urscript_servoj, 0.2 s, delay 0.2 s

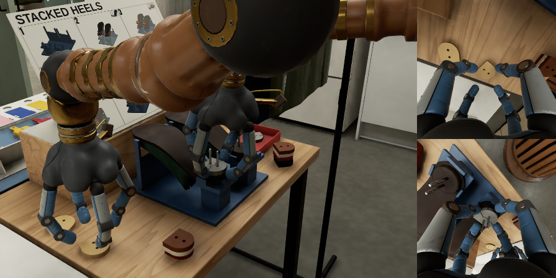R joints 8 -19 -17 101 -8 -73 -76, 419 -153 111, 17 -1 -99, 9 100 0, 47, tips 0 -32 179, 39 0 178, 1 34 179, -35 0 178. L joints -23 9 4 67 -1 -75 84, 550 73 54, 0 0 -100, -44 -90 -1, 62, tips 0 41 179, 41 0 179, 0 -41 179, -41 0 179. Torso joints 802. Camera 59 504 529, 45 -78 -44, -87 -49 -1
servoj([0.1393, -0.3401, -0.2933, 1.7675, -0.1388, -1.2759, -1.3204]) # right
rq_move(194) # right
set_thumb([0.000, -0.032, 0.179]) # right
set_index([0.039, 0.000, 0.178]) # right
set_middle([0.001, 0.034, 0.179]) # right
set_ring([-0.035, 0.000, 0.178]) # right
servoj([-0.4084, 0.1519, 0.0747, 1.1607, -0.0177, -1.3094, 1.4591]) # left
rq_move(175) # left
set_thumb([0.000, 0.041, 0.179]) # left
set_index([0.041, 0.000, 0.179]) # left
set_middle([0.000, -0.041, 0.179]) # left
set_ring([-0.041, 0.000, 0.179]) # left
set_torso([0.802])

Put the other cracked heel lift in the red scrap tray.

servoj([0.1376, -0.3442, -0.2932, 1.7839, -0.1402, -1.2880, -1.3209]) # right
rq_move(214) # right
set_thumb([0.000, -0.023, 0.175]) # right
set_index([0.040, 0.000, 0.178]) # right
set_middle([0.000, 0.025, 0.176]) # right
set_thumb([0.000, 0.040, 0.179]) # left
